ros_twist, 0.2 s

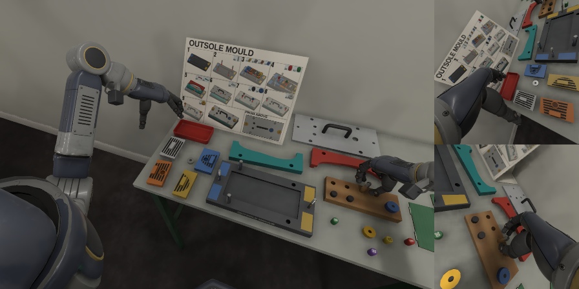R 539 -276 57, 0 0 -100, 79 61 0, 26, tips 15 26 125, 23 67 125, 6 68 125, -10 40 66, -21 39 60. L 485 340 164, 0 0 -100, -71 70 0, 96, tips 15 12 123, 21 -106 124, 4 -106 125, -13 -107 122, -28 -104 102. Base. Camera 106 27 606, 60 22 -77, 34 -94 0

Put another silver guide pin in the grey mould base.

right_twist: {linear: {x: 0.000, y: -0.002, z: 0.000}, angular: {x: 0.00, y: 0.00, z: 0.00}}
right_gripper: {position: 0.016}
right_thumb: {thumb_x: 0.000, thumb_y: 0.015, thumb_z: 0.000}
right_index: {index_x: 0.000, index_y: -0.010, index_z: 0.000}
right_middle: {middle_x: 0.000, middle_y: -0.013, middle_z: 0.000}
right_ring: {ring_x: 0.000, ring_y: 0.000, ring_z: 0.000}
right_little: {little_x: 0.000, little_y: 0.000, little_z: 0.000}
left_twist: {linear: {x: 0.000, y: 0.000, z: 0.000}, angular: {x: 0.00, y: 0.00, z: 0.00}}
left_gripper: {position: 0.096}
left_thumb: {thumb_x: 0.000, thumb_y: 0.000, thumb_z: 0.000}
left_index: {index_x: 0.000, index_y: 0.000, index_z: 0.000}
left_middle: {middle_x: 0.000, middle_y: 0.000, middle_z: 0.000}
left_ring: {ring_x: 0.000, ring_y: 0.000, ring_z: 0.000}
left_little: {little_x: 0.000, little_y: 0.000, little_z: 0.000}
cmd_vel: {linear: {x: 0.000, y: 0.000}, angular: {z: 0.00}}
